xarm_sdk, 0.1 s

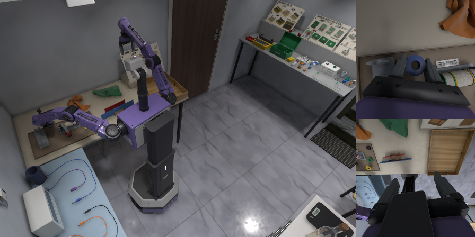R 535 -242 525, 0 0 -100, 0 -100 0, 94. L 689 472 76, 51 -26 -82, -45 -89 0, 46. Base. Camera -757 579 1372, 44 -51 -73, -71 -70 6
right.set_servo_cartesian([534.9, -242.4, 525.0, -180.0, -0.1, 0.1])
right.set_gripper_position(850)
left.set_servo_cartesian([689.2, 472.4, 76.0, -179.7, -35.2, -27.1])
left.set_gripper_position(417)
base.move(0.0, 0.0, 0.0)

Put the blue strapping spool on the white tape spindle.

right.set_servo_cartesian([534.9, -242.3, 525.0, -180.0, -0.1, 0.1])
left.set_servo_cartesian([664.3, 460.4, 112.2, -180.1, -35.1, -40.2])
left.set_gripper_position(324)
